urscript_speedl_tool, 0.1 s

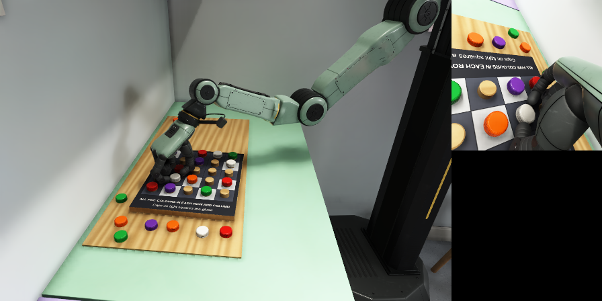R -143 497 732, 0 100 0, -79 0 -62, 20, tips 22 28 128, 23 82 131, 8 53 81, -13 50 71. Base. Camera 527, 0 48 88, 100 -1 0

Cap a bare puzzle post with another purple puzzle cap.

speedl(in_tool([-0.018, -0.009, -0.050, 0.00, 0.00, 0.00]), a=5)
rq_move(209)
set_thumb([0.000, 0.000, 0.000])
set_index([-0.010, 0.019, 0.000])
set_middle([0.000, 0.000, 0.049])
set_ring([0.000, -0.005, 0.035])
set_base([0.000, 0.000, 0.00])
